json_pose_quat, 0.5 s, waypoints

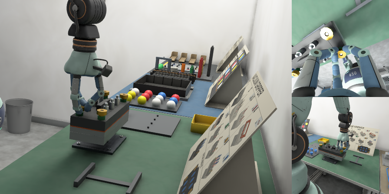R 347 -125 132, 0 1 -100, -94 -35 0, 14, tips 0 -14 144, 15 6 146, -9 -12 137. Base. Camera 529 -1017 401, -2 97 -24, 99 4 10
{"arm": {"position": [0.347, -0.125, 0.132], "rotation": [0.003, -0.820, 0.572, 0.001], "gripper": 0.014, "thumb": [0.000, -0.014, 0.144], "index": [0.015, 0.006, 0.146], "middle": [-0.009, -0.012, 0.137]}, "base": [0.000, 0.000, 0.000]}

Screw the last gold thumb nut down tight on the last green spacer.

{"arm": {"position": [0.342, -0.124, 0.132], "rotation": [0.001, -0.801, 0.598, 0.005], "gripper": 0.000, "thumb": [0.000, 0.004, 0.134], "index": [-0.012, -0.007, 0.127], "middle": [0.009, -0.006, 0.129]}}
